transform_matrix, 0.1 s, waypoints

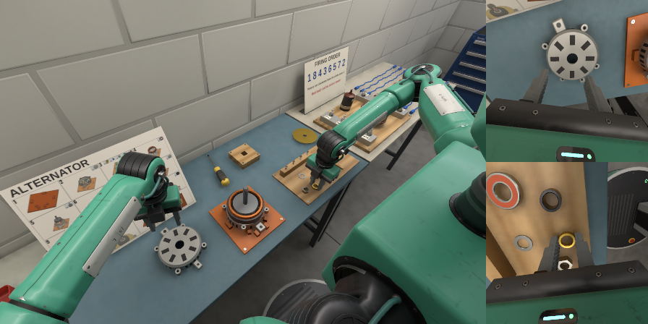R 397 -189 16, 0 0 -100, -100 -8 0, 25. L 485 356 149, 0 1 -100, -33 -94 0, 56. Base. Camera 112 369 700, 57 -41 -71, -58 -82 1
right matrix: 0.076 -0.997 0.000 0.397 -0.997 -0.076 0.003 -0.189 -0.003 -0.001 -1.000 0.016; gripper: 0.025
left matrix: 0.945 -0.327 -0.005 0.485 -0.327 -0.945 0.006 0.356 -0.007 -0.004 -1.000 0.149; gripper: 0.056
base: 0.000 0.000 0.000

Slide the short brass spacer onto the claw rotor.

right matrix: 0.081 -0.997 0.004 0.397 -0.997 -0.081 -0.001 -0.189 0.002 -0.004 -1.000 0.024; gripper: 0.000
left matrix: 0.945 -0.327 -0.005 0.485 -0.327 -0.945 0.006 0.355 -0.007 -0.004 -1.000 0.148
